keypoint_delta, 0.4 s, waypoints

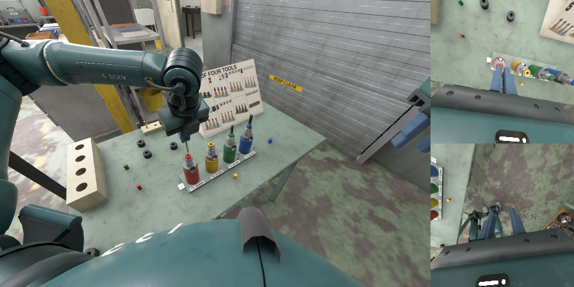R 391 214 209, 0 100 0, 95 -1 -32, 31. L -89 303 319, -17 96 24, 83 0 56, 4. Base. Head 12 46. Camera 1317, 0 72 70, 100 0 0

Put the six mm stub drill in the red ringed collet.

L497507498497500498505500503 B500500500 E500500
